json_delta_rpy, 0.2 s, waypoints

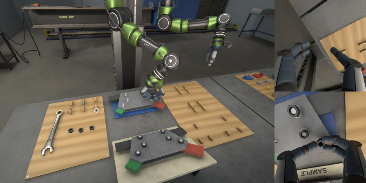R 482 4 51, 0 0 -100, 17 99 0, 12, tips 0 -15 128, 12 13 130, -12 13 130. L 349 452 164, -1 0 -100, 83 -56 0, 55, tips 0 37 146, 12 -35 146, -12 -36 146. Base. Camera 969 -243 537, -74 24 -63, 28 96 4

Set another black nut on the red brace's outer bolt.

{"right": {"position": {"x": 1.4, "y": 0.1, "z": -2.7}, "grip": 0.00, "thumb": {"thumb_x": 0.0, "thumb_y": 2.1, "thumb_z": -0.8}, "index": {"index_x": 0.0, "index_y": -2.1, "index_z": -1.0}, "middle": {"middle_x": 0.0, "middle_y": -2.1, "middle_z": -0.9}}, "left": {"position": {"x": 0.0, "y": 0.2, "z": -0.2}, "rotation": {"roll": 0.1, "pitch": 0.0, "yaw": 0.0}, "index": {"index_x": 0.0, "index_y": -0.3, "index_z": 0.0}, "middle": {"middle_x": 0.0, "middle_y": -0.1, "middle_z": -0.1}}, "base": {"forward": 0.1, "left": 0.1, "turn_left": 0.0}}
